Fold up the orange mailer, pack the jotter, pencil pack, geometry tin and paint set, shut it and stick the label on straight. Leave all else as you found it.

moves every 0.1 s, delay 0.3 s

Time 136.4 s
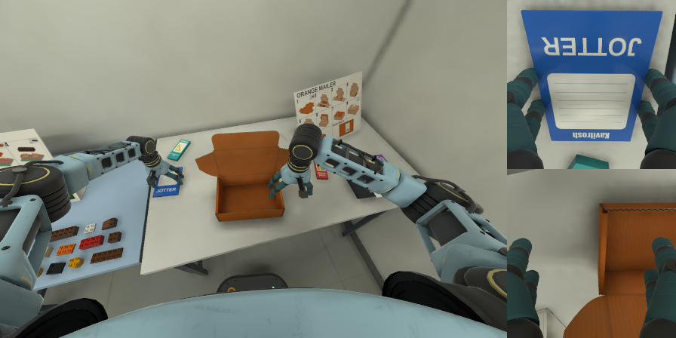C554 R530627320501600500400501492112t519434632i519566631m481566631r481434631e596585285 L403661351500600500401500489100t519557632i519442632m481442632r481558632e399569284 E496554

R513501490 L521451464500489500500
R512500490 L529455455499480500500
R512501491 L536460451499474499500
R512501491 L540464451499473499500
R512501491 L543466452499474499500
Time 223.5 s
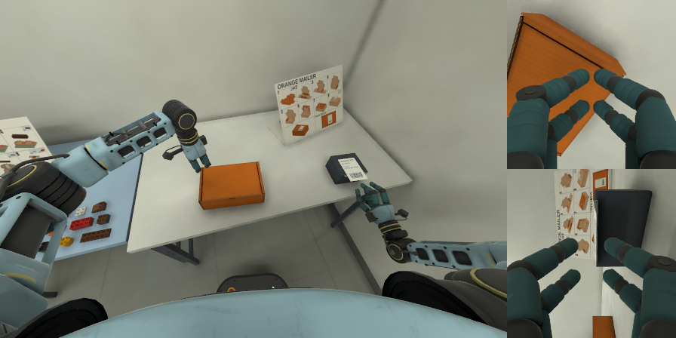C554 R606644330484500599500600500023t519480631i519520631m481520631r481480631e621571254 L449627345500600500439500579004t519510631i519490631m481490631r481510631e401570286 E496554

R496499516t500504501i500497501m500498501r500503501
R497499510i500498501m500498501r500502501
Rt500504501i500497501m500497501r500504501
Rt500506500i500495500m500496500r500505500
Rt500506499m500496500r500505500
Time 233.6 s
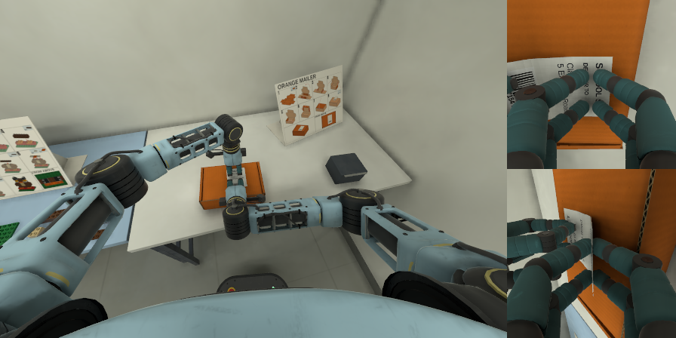C554 R482639331490559580507581442000t519495630i519505630m481506630r481496630e564599290 L480641350500600501488499599003t519509630i519490631m481490631r481509630e428575296 E496554

R500498499t500496500i500504500m500504500r500496500 Lt499503502
R500498499t500492500i500508499m500508500r500492500 Lm500500501r500504502
R500498499t500492500i500509499m500509500r500491500
R501495495i500508499m500505500r500494500
R502492488i500506499 Lt499504502r500505502
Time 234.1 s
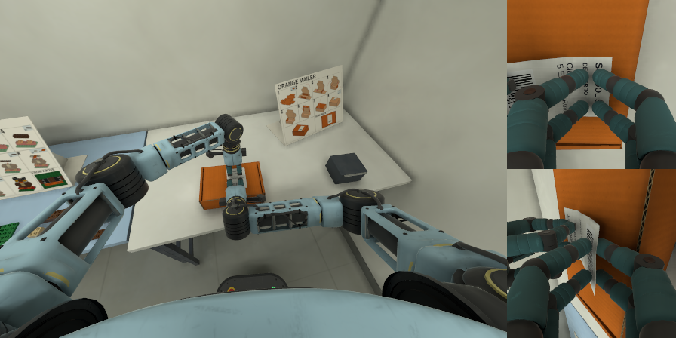C554 R482638330490559580507581442000t519492630i519508631m481509631r481492631e564599290 L480641351500600501488499599003t519509631i519490631m481490631r481508630e428575296 E496554

R504488478501500500500t500494500i500510499m500505500r500494500 Li500501501
R505485467i500509499 Lt500505503
R507483456503501500500i500508498 Lt500507503
R508481445506501500500
R507483449507501500500i500502498 Lt500507502
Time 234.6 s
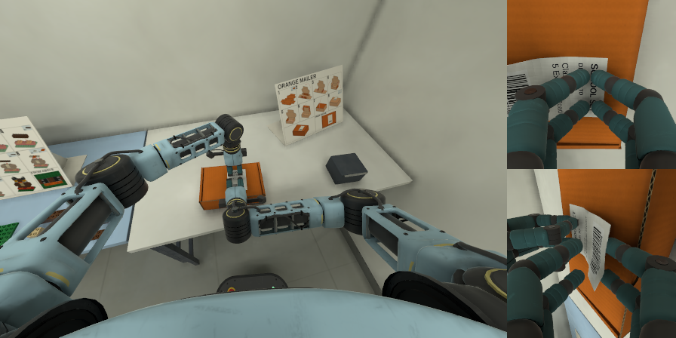C554 R483636327489558581507582443021t519483631i519520632m481517631r481483631e565598289 L481641350500600500488500599001t518507630i519490631m481491631r481508630e428575295 E496554

R504490468506501500500i500500499 Lt500508502
Ri500498500 Lr500504502
Ri500497500 Lt501508503i500498501
Ri500496501
Ri500496501 Lt501508503
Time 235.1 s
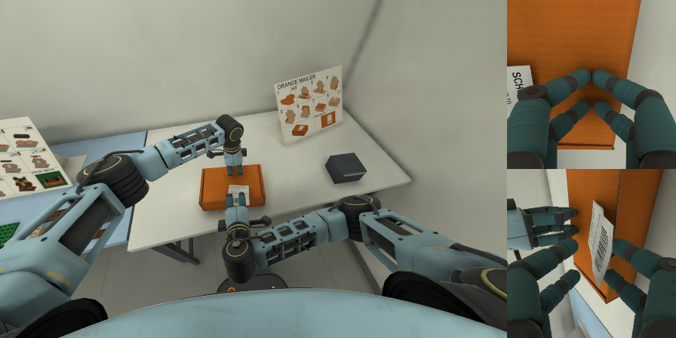C554 R485630310488552585506586449030t519480631i519526630m481520631r481480631e564602287 L480641351500600501488499599001t518509631i519491631m481491631r481510631e428575296 E496554

hold
Ri500497501 Li500497501m500498501
R499501502
R498502503 Lt501509503r500504503
hold
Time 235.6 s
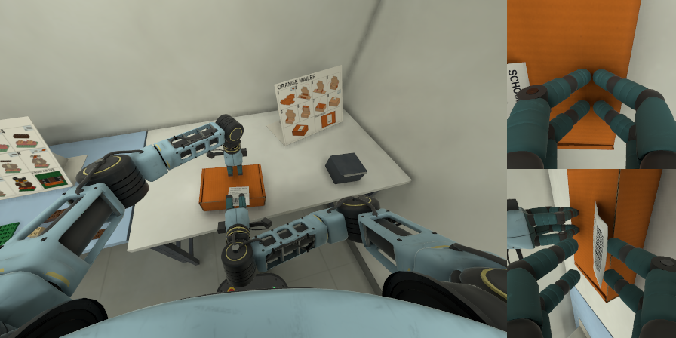C554 R485629310489551585506586449025t519480631i519521631m481520631r481480631e563602287 L480641350500600501488499599002t518509631i519491631m481491631r481510631e428575296 E496554

Li500497501
hold
Li500497500r500505502
Lt500509503r500506502
hold
R500498502 L497505500
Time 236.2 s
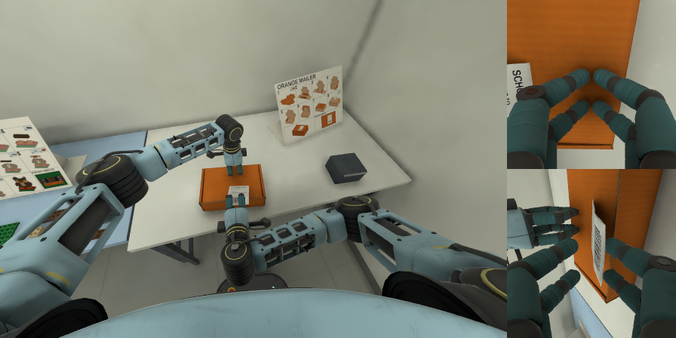C554 R484630310489551585506586449023t519480631i519519631m481520631r481480631e563602287 L480641351501600501488499599003t519509631i519490631m481490631r481509631e428575296 E496554

R499495503i500501500 L497496500i500500501m500498500
R499491503 L495490500t500509503i500502500
R499489503 L492485499t500508503m500499500r500505502
R500488501 L485484495t500500501m500501500r500499500
R500488500 L476487491500501500500t500494498r500497499
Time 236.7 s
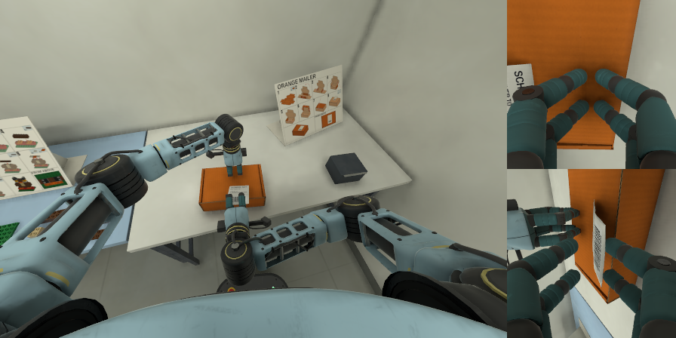C554 R485629310489551585506586449024t519480631i519520631m481520631r481480631e563602286 L480640350500600500488500599009t519513632i519488631m481489631r481512632e427575295 E496554

R500488501 L464492489499502501500t500492497r500496498
R499488502 L454495488
R499491502 L460497491
R500495501 L474499494
hold
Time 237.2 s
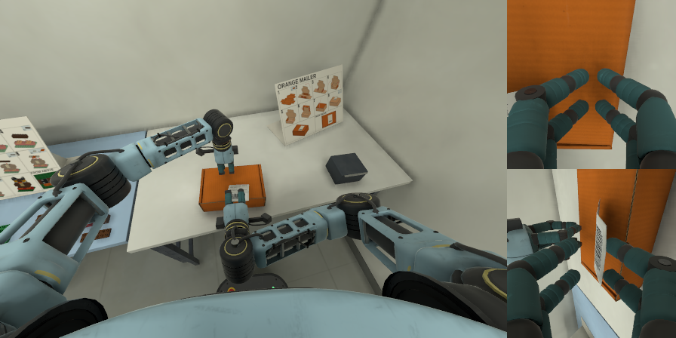C554 R484624311489551585506586449024t519480631i519520631m481520631r481480631e563600287 L471635347500600500489500599006t519512632i519490631m481490631r481511632e419573293 E496554

hold
hold
hold
hold
hold
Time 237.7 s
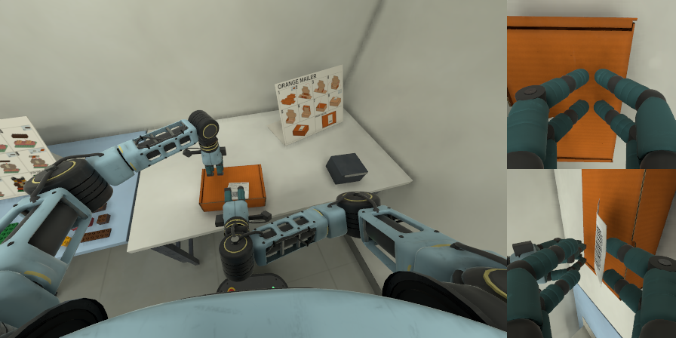C554 R485622311489551585506586449024t519480631i519520631m481520631r481480631e563600287 L463635346499600499490501600005t519511631i519490631m481490631r481510631e411573290 E496554

R501499498
R501499497
hold
hold
R501500498
hold
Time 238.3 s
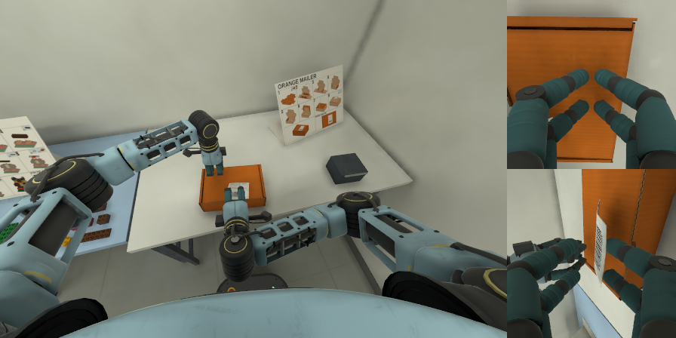C554 R485622311489551585506586449024t519480631i519520631m481520631r481480631e563600287 L463635346499600499490501599005t519511631i519490631m481490631r481510631e411573290 E496554

hold
Ri500500499
R500499500
R499499509500499500500
R498499520500497500500
R497500529500496500500e511487511
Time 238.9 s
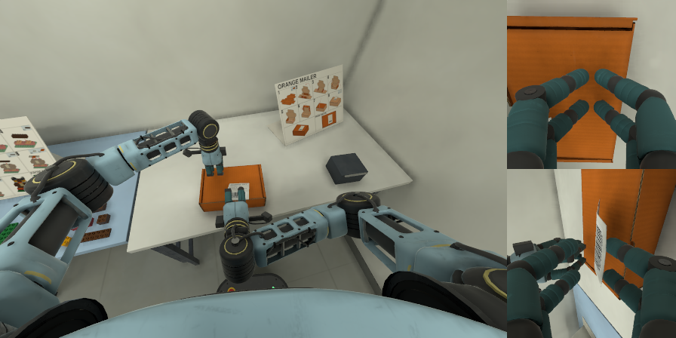C554 R485622310489551585506586449024t519480631i519520631m481520631r481480631e563600287 L463635346499600499490501599005t519511631i519490631m481490631r481510631e411573290 E496554

R497500533500495500500
R496501531500495501500i500500501
R497502529500496501500
R497505523 L500499498
R499507518500498500500
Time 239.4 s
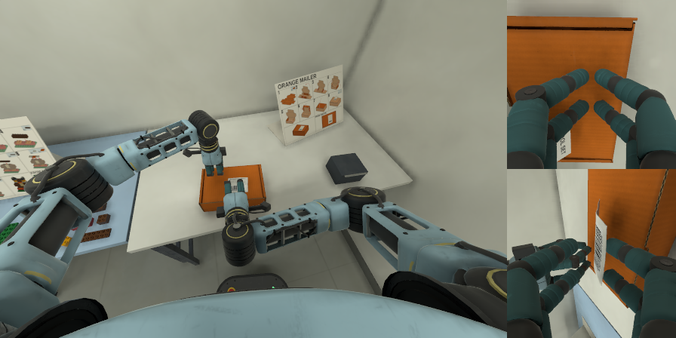C554 R484622318486551585508586449024t519480631i519520630m481520631r481480631e565597290 L463635346499600499490501599005t519511631i519490631m481490631r481510631e411573290 E496554

R500507511
hold
R500501501
hold
hold
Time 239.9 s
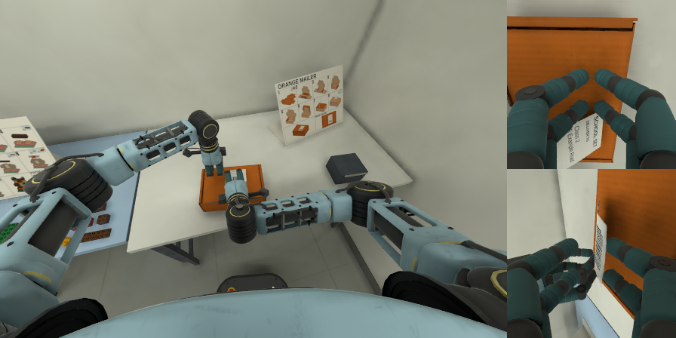C554 R483625328483551584510586450024t519480631i519520631m481520631r481480631e568594292 L463635345499600499490501599005t519511631i519490631m481490631r481510631e411573290 E496554

hold
R501505497 L502494499500501500500
R501510495 L504489498
R501515493 L504489498501501499500
R501517493498500500500
R501517494495500500500 L501497499
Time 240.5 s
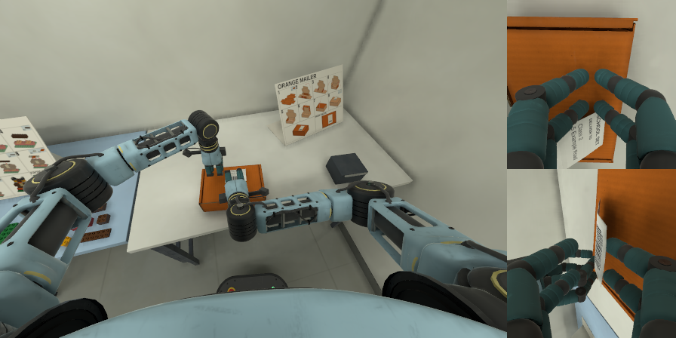C554 R482625329483551584510586450024t519480631i519520631m481520631r481480631e568594292 L463635345499600499490501600005t519511631i519490631m481490631r481510631e411573290 E496554

R500516495492500499500 L500499499500500500500
R501516497489500499500
R500514498488500499500 L504500500
R500510499 L519503503e517498508
L537506507
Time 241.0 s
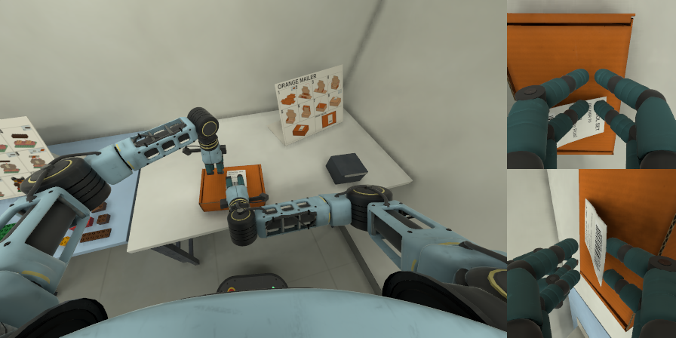C554 R483632327483555582510584446024t519480631i519520631m481520631r481480631e568596290 L464632345500600500491500600005t519510631i519490631m481490631r481510631e411572290 E496554

R501501499498500500500i500499499 L547509509
L548510508
L535511505
L521513502
L509515500
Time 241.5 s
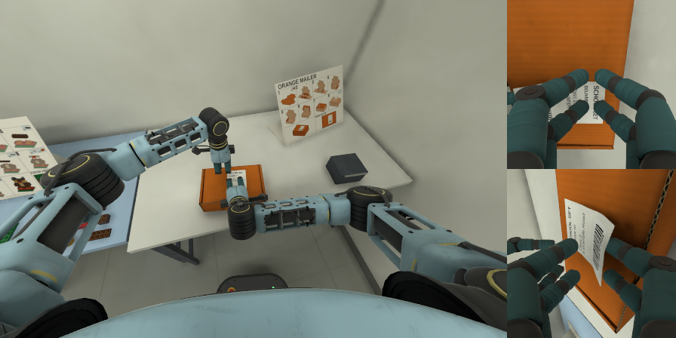C554 R483636326483564575511577437024t519480631i519520631m481520631r481480631e568597290 L473634347500600499491501600005t519510631i519490631m481490631r481510631e419572293 E496554

Ri500501500 L503517499
L501516499
Ri500501501 L501514498
R500500499495500499500i500501501 L500512498
R500501500489500499500
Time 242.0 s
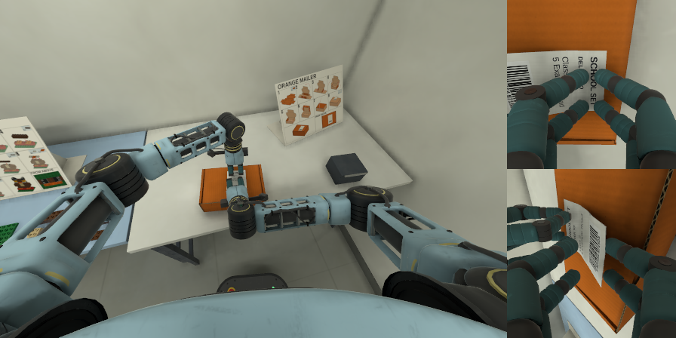C554 R483636326483564575511577437023t519480631i519519630m481520631r481480631e568597289 L482640349500600499491501600005t519510631i519490631m481490631r481510631e428575295 E496554

R500502502485500499500 L500512499
R500502502484500499500i500501500 Lr500500501
R500502503483500498500 Lt500499500i500504499m500504499r500498500
R500502503483500498500 Lt500496498i500509496m500509496r500493497
R500502503483500498500i500500499 Lr500492497
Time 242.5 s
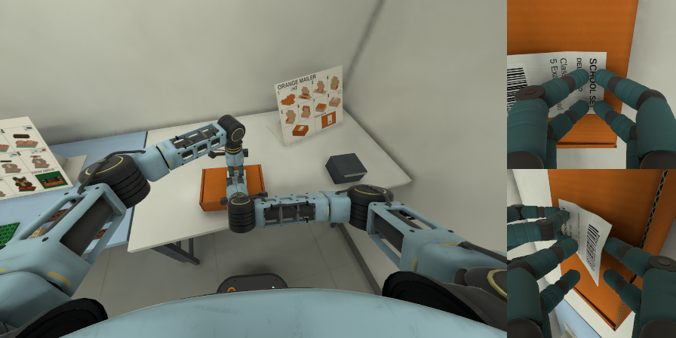C554 R482637327484570569512571431024t519480631i519520631m481520631r481480631e568596291 L482641350500600501491499600004t519510630i519490631m481490631r481510630e429575296 E496554

R500501502484500499500 Lt500496499i500507497
R500500501488500499500i500499500 Lt500496499i500507497m500507497r500493497
Lt500494498i500509496m500510496r500490496
hold
Li500509496
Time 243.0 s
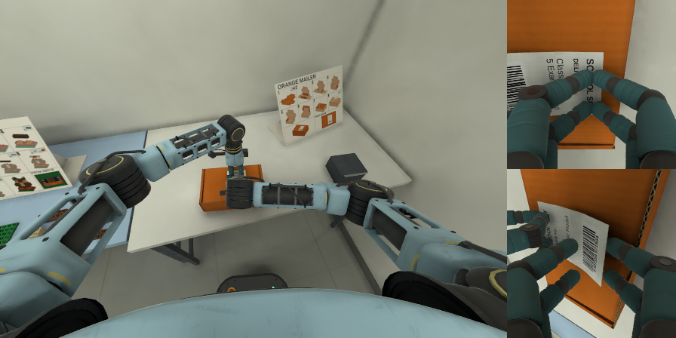C554 R482638327486585551513552416025t519480631i519520631m481520631r481480631e566594292 L482641350500600501491499600000t519507629i519495629m481494629r481507629e429575295 E496554

hold
hold
hold
hold
R501500501
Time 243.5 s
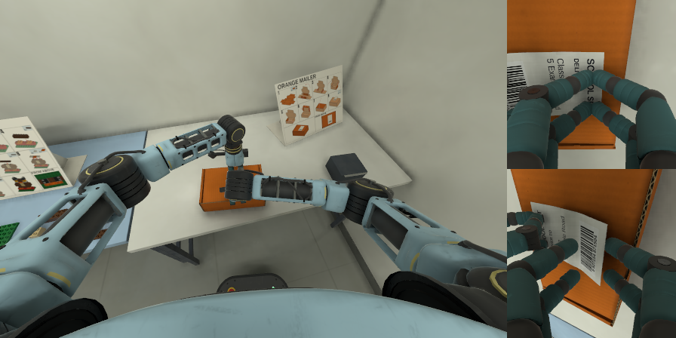C554 R482638327486588546514547413024t519480631i519520631m481520631r481480631e566594293 L482641350500600501491499600000t519507628i519496629m481495629r481507628e429575295 E496554

hold
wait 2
R501499496
R501498491
R502496484
R502494481
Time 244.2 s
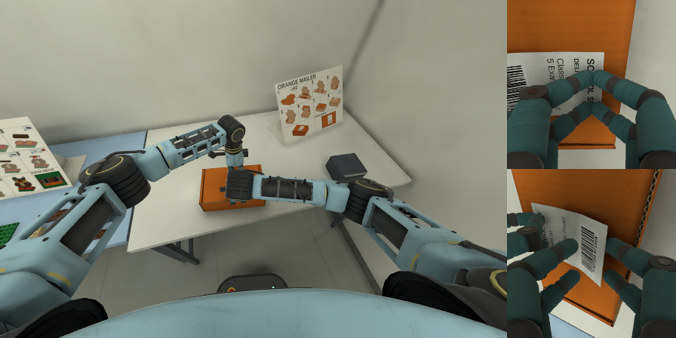C554 R483638327486588546514547413024t519480631i519520631m481520631r481480631e566594293 L482641350500600501491499600000t519507628i519496629m481495629r481507628e429575295 E496554

R502495485
Li500508496
hold
hold
hold
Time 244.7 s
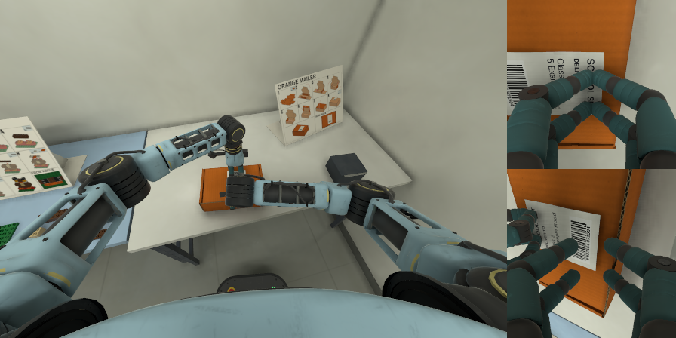C554 R483637322486588546513548413024t519480631i519520631m481520631r481480631e567595292 L482641350500600501491499600000t519507628i519496629m481495629r481507628e429575295 E496554

R505493493
R510486487t500493501i500507500m500507501r500493501 L500509497
R515482486t500482501i500518500m500518501r500482501 L500505496
R518484489m500517500r500483500 L500500496
R523486494 L500496494
R527487497 L501492491
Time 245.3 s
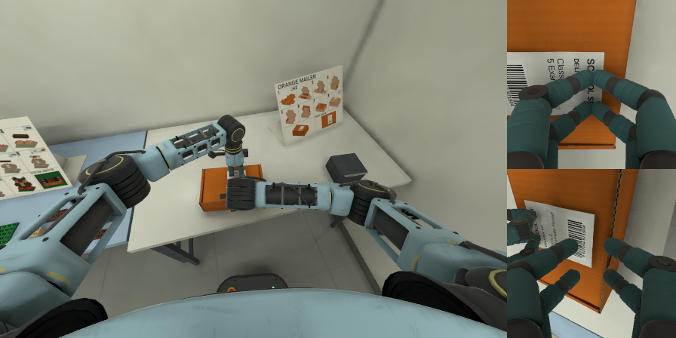C554 R484635319486588546514547413026t519479631i519521631m481521631r481479631e568594292 L482641350500600501491499600000t519507628i519496629m481495629r481507628e429575295 E496554

R532487499 L502492481t500496499i500507497m500508497r500491497
R534487499 L502494473t500505502i500495502m500496502r500504502
R534488500 L502500473t500503502m500495502
R524492500 L501502481i500495502
R513496500
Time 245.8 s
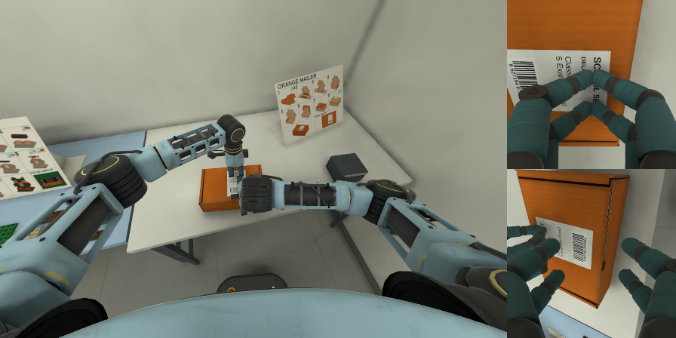C554 R494628316486588546514547413059t519462632i519537631m481538631r481462631e577592290 L482640347500600500491500600000t519507629i519495629m481495629r481506629e427575294 E496554

hold
hold
hold
R504498499 L500501497
R510496499 L500503495
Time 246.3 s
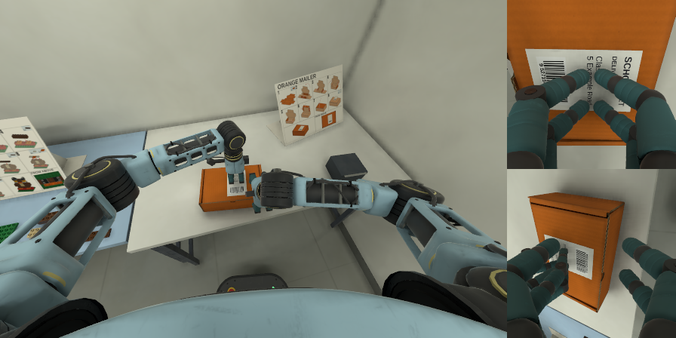C554 R503625316486588546514547413059t519462632i519537631m481538631r481462631e585589289 L482640340500600500491500600004t519510631i519490631m481490631r481510631e422576293 E496554

R520492499 L499508495
R526491499 L499511496
R521492499 L500503496
R512496500 L500496495
L500493492
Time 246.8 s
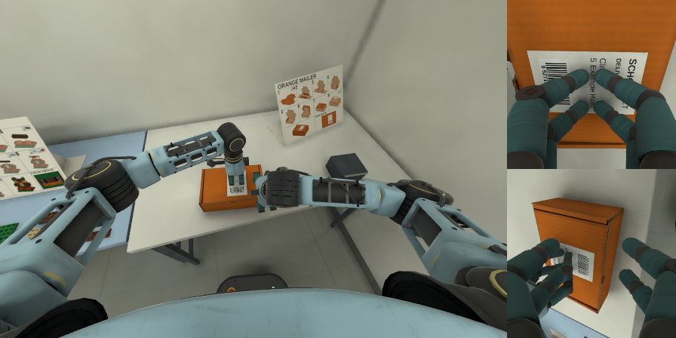C554 R507624316486588546514547413059t519462632i519537631m481538631r481462631e588588288 L483641339500600500491500600004t519510631i519490631m481490631r481510631e422577293 E496554

L500493489
L501495478
L503498468
L503501469
L502505478
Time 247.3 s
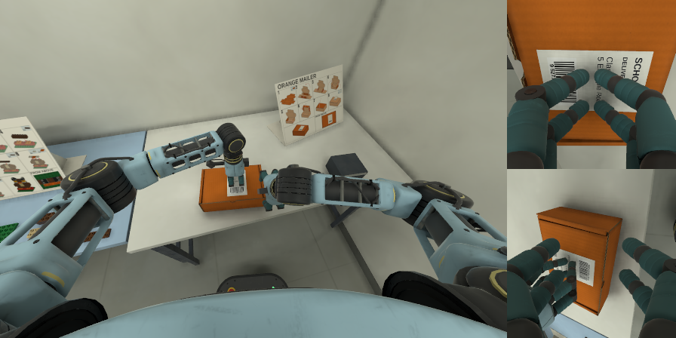C554 R511622317486588545514547413059t519462632i519537631m481538631r481462631e594586285 L483639336500600500491500600004t519510631i519490631m481490631r481511631e421577292 E496554

L501511488
L500515495
L499512497
hold
L499509498r500500501
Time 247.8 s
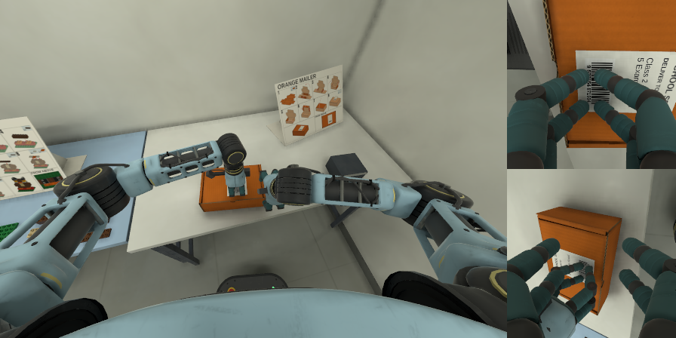C554 R511622317486588546514547413059t519462632i519537631m481538631r481462631e594586286 L484641328500600500491500600004t519510631i519490631m481490631r481510631e417579290 E496554

hold
Lt499500501
hold
L498500498t499515501i500485500m500485500r500514501
L495484497t499530500i500469499m500470499r500530500
L485471495t499545498i500455497m500454496r500547497
L471464491t500536497i500470499m500468498r500537498
